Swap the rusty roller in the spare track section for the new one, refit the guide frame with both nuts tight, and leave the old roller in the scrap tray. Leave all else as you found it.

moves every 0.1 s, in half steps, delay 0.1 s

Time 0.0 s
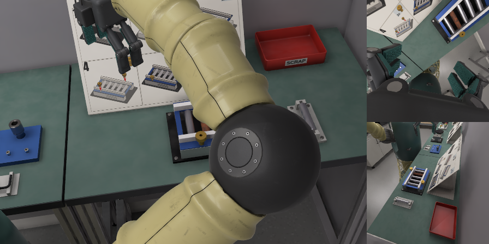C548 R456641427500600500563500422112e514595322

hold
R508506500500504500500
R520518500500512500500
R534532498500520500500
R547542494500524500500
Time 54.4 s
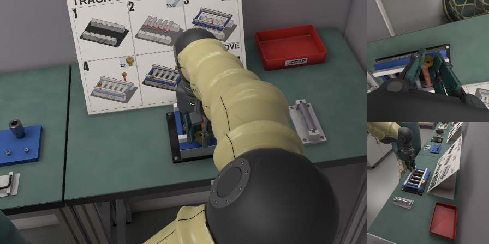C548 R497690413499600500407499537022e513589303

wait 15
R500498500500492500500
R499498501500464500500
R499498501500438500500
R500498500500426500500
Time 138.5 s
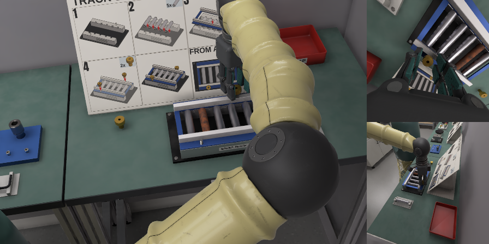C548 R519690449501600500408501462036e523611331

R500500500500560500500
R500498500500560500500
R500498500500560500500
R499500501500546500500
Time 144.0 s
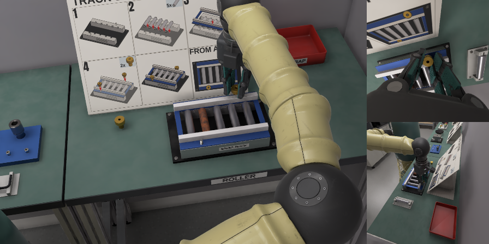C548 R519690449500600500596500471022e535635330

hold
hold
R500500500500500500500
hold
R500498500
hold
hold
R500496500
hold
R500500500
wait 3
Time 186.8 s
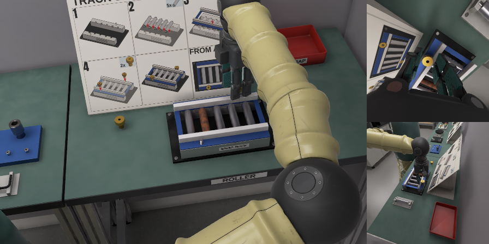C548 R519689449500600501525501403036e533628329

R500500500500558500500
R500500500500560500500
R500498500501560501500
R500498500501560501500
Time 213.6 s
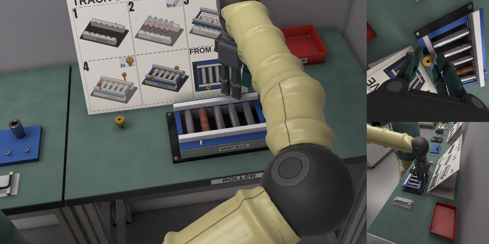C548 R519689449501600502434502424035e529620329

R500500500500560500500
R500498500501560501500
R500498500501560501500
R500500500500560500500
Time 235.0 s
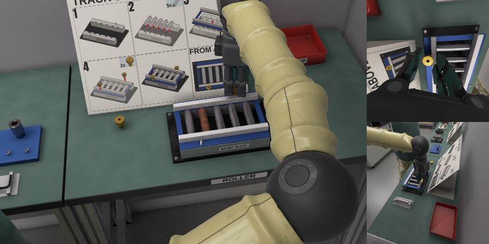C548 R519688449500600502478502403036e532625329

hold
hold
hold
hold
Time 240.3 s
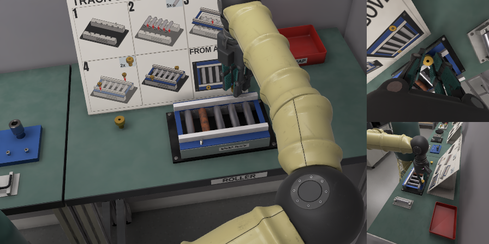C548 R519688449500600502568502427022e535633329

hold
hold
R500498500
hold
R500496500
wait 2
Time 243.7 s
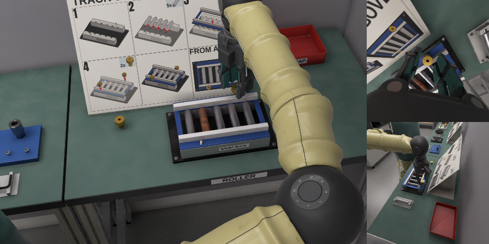C548 R520688449499600502568502427037e535633329

hold
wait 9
R499500499
R499502499
R497504500499500499500
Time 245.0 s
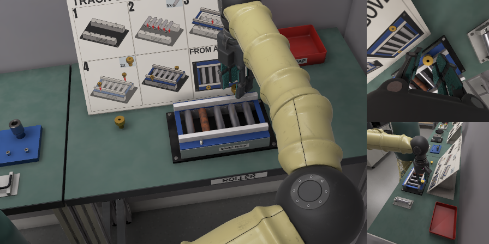C548 R519688449500600502568502427036e535633329

R497506500497500500500
R497506500497500500500
R500504500
R500502500
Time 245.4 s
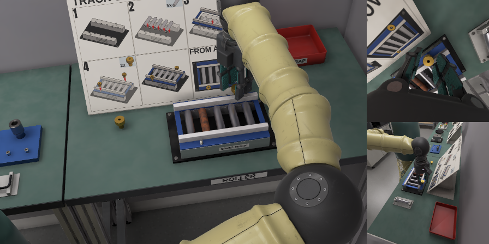C548 R519689449500600500568500427036e535633330

hold
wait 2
R499500501499500499464
hold
R500500500500500500500
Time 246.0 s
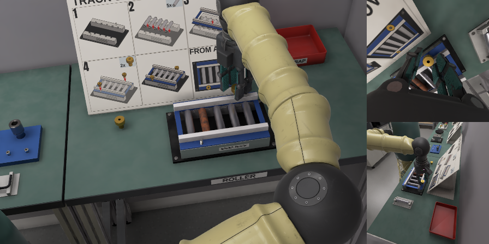C548 R519689449500600500568500427023e535633330

R499500499
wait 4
R500500500
hold
hold
hold
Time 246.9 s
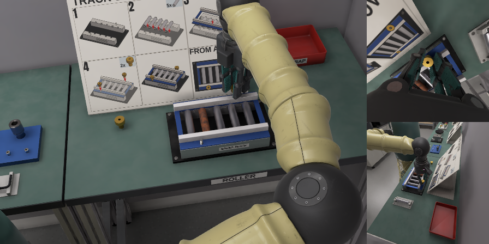C548 R519689449500600500568500427022e535633330

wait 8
R499500501500492500500
R499500501500480500500
R500500500500472500500
R500500500500470500500
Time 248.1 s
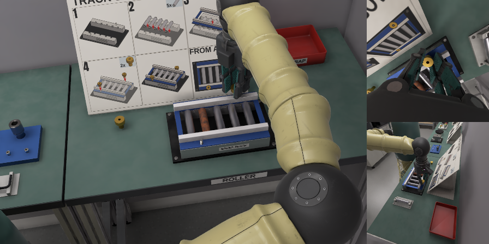C548 R519689449500600500577500436022e535634330

R499500499500470500500
R499500499500470500500
R500500500500470500500
R499500501500470500500
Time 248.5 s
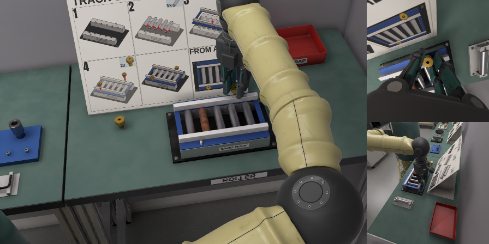C548 R519689449500600500590500456022e536636330

R499500501500470500500
R500500500500478500500
R500500500500490500500
hold
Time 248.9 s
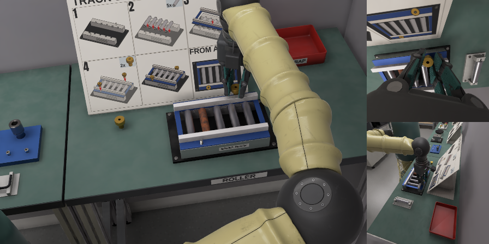C548 R519689449500600500596500471022e536637330

hold
R500500500500500500514
R500500500500500500513
hold
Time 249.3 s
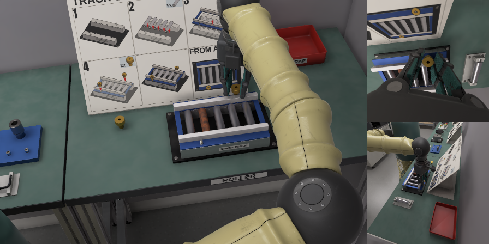C548 R519690449500600500596500471035e536637330

hold
hold
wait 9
R499500501500514500500
R499500501500538500500
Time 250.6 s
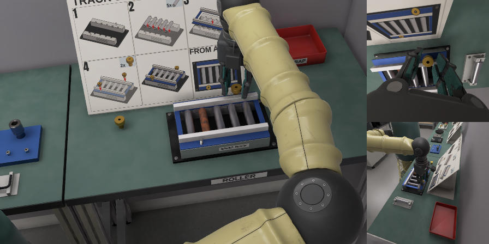C548 R519690449500600500594500467035e536637330

R499498499500554500500
R499498499500560500500
R500498500500562500500
R499500501500560500500
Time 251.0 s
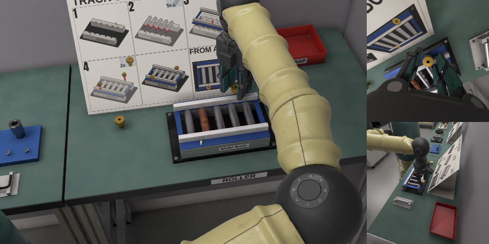C548 R519689449500600500571500429035e535633330

R499500501500560500500
R500500500500560500500
R500498500500560500500
R500500500500560500500
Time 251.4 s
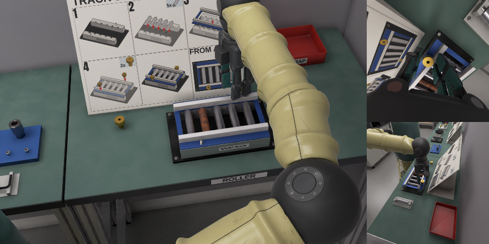C548 R519690449500600500532500405035e534630330

R499498501500560500500
R497498500500560500500
R499500499500558500500
R500500500500558500500
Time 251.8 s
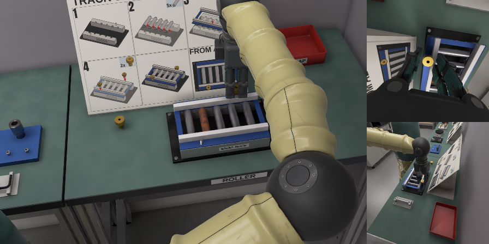C548 R519689449500600500486500401035e532626330

R500500500500560500500
R500498500500560500500
R500498500500560500500
R500498500501560499500
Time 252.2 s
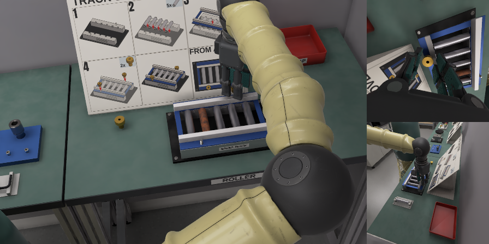C548 R519689449500600500443500418035e530622330

R500500500501560499500
R500500500500560500500
R500500500500560500500
R499500501500560500500
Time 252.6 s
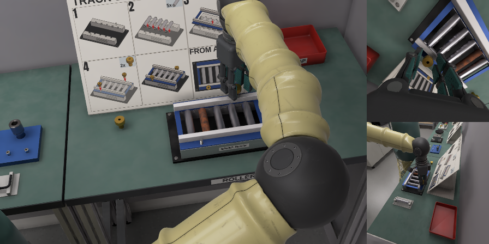C548 R519690449500600500412500452035e527617330

R497498500500560500500
R500498500500560500500
R500498500500558500500
R500500500500558500500
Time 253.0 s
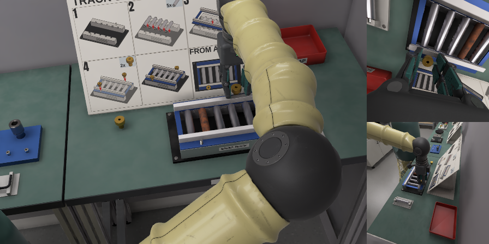C548 R519689449500600500400500497035e524613331

R499500499500560500500
R497498500500546500500
R499500501500522500500
hold
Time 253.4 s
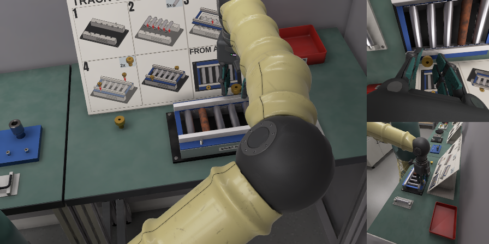C548 R519689449500600500404500529035e522609331

hold
hold
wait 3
R500498500500500500465
hold
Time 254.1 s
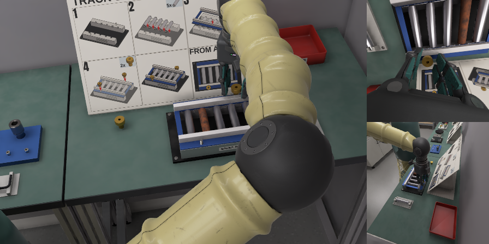C548 R519689449500600500404500529032e522609331

hold
hold
R499500499
hold
hold
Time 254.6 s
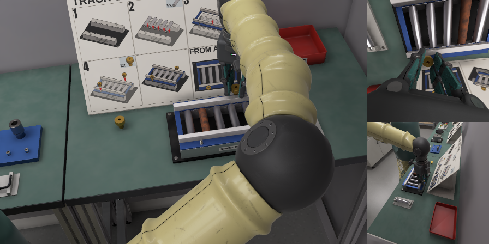C548 R519689449500600500404500529022e522609331

hold
hold
R500500500
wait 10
R499500501500482500500
R499500501500450500500
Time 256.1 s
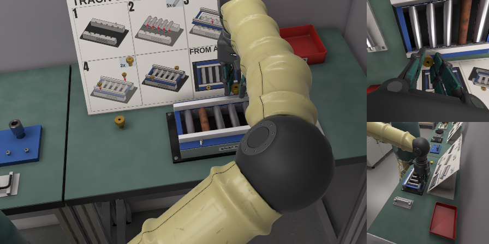C548 R519689449500600500403500524022e522610331

R500500500500428500500
R500500500500424500500
R500500500500424500500
R499500501500422500500
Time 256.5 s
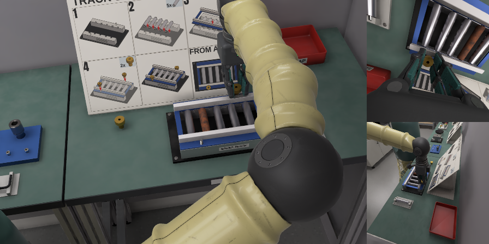C548 R519689449500600500405500468022e527616330

R499500501500422500500
R497500500500424500500
R497500500500424500500
R499500501500422500500
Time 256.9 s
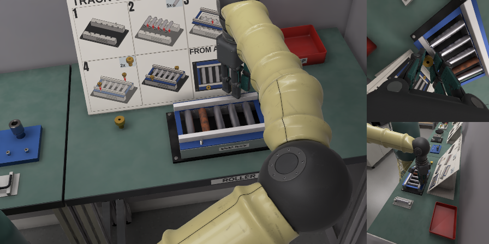C548 R519689449501600500440501420022e530622330

R499500501500422500500
R500498500500422500500
R500498500499422501500
R500500500499424501500
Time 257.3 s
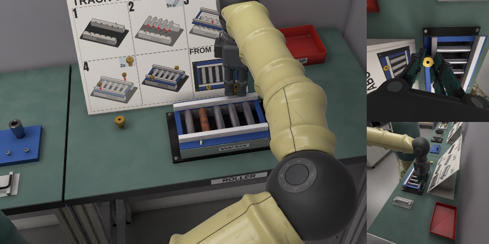C548 R519689449500600500496500400022e532627330

R499500501500424500500
R497500500500422500500
R497498500500422500500
R499500501500424500500
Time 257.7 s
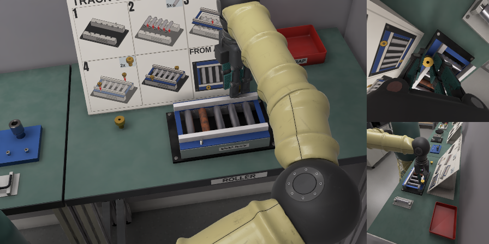C548 R519689449500600500553500415022e534632330

R500500500500424500500
R499500499500422500500
R499500499500422500500
R500500500500440500500
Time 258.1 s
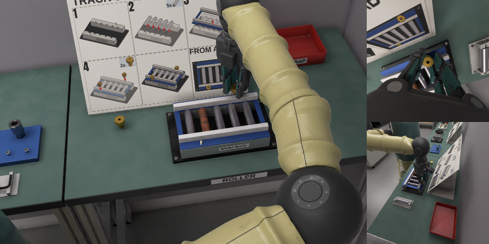C548 R519689449500600500592500460022e536636330

R499498501499472501500
hold
R499500499500500500500
R499500499
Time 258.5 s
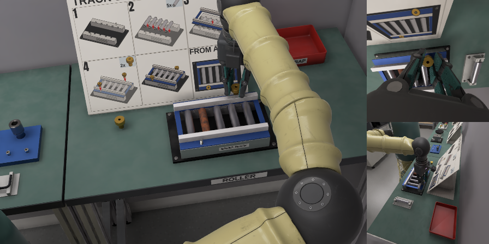C548 R519689449500600500596500471022e536637330

hold
hold
R500498500
R500496500
hold
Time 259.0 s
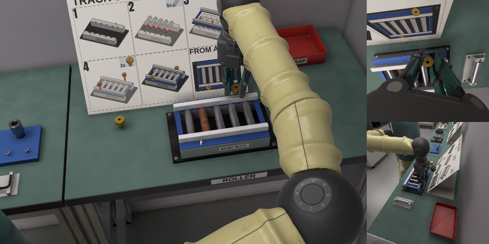C548 R519689449500600500596500471022e536637330

R497496500
hold
R500500500
hold
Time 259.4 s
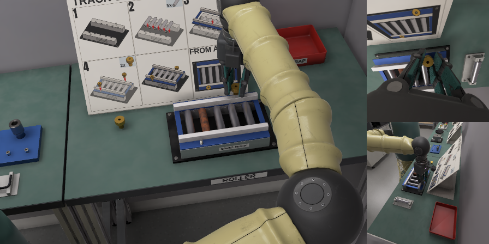C548 R519689449500600500596500471022e536637330

hold
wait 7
R499498499
R499500499
hold
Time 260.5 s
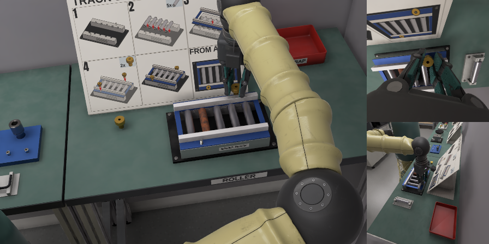C548 R519689449500600500596500471022e536637330

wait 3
R500500500
hold
hold
R500500500500500500514
